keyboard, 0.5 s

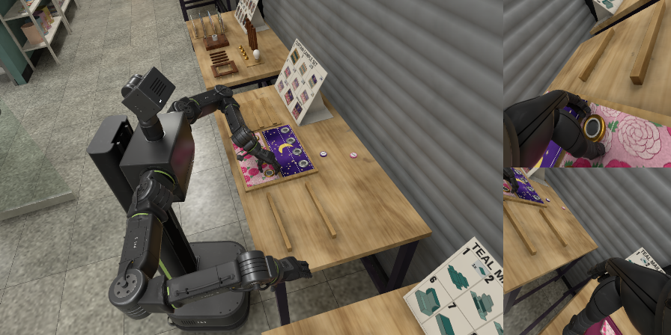R -12 867 440, 0 100 0, 85 0 53, 81, tips 13 -10 103, 18 89 104, 3 89 105, -11 90 102, -24 88 86. L -59 1045 1032, 2 100 -1, -96 2 28, 52, tips 13 -7 105, 20 -72 105, 5 -72 105, -8 -33 55, -18 -33 50. Base. Camera 1065, -9 70 71, 99 13 0

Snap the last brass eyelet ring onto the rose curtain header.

L> f3 x9 thumb -1 -6 0 index 0 5 0 middle 0 5 0
